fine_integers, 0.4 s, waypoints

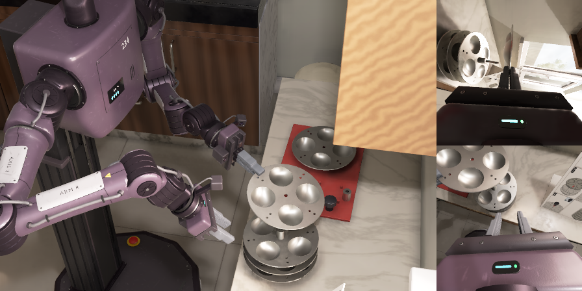R 505 -218 215, 49 33 -81, 56 -83 0, 34. L 506 -30 224, 91 -36 -20, 19 -7 98, 2. Base. Camera 931 -1078 1387, -33 65 -69, 91 41 -4
50506,-21753,21465,-27015,-8260,-8760,3449,50593,-3035,22360,15339,10433,8548,241,0,0,0

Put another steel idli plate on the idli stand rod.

50492,-21744,21473,-27005,-8261,-8765,3449,50733,-5960,19948,15482,10231,8396,0,-1,6,2
